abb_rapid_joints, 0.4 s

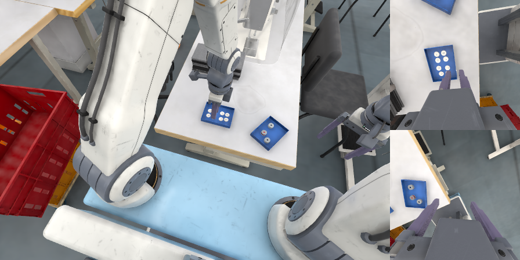R joints 26 19 133 0 28 6, 557 -318 133, 0 0 -100, -52 -85 0, 80. L joints -22 31 127 1 21 -71, 597 59 82, 0 -1 -100, -100 4 0, 20. Torso joints 680. Camera 222 19 642, 45 14 -88, 29 -96 0
T_ROB_R: MoveAbsJ [25.6,19.3,133.3,0.0,27.5,5.8], vmax, fine, tool0;
T_ROB_R: g_MoveTo 79.6;
T_ROB_L: MoveAbsJ [-21.5,31.1,127.5,0.6,21.2,-71.4], vmax, fine, tool0;
T_ROB_L: g_MoveTo 19.8;
Set_torso [680.0];

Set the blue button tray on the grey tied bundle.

T_ROB_R: MoveAbsJ [25.6,19.3,133.3,-0.1,27.5,5.9], vmax, fine, tool0;
T_ROB_R: g_MoveTo 80.0;
T_ROB_L: MoveAbsJ [-19.3,32.4,128.7,-0.2,18.9,-71.4], vmax, fine, tool0;
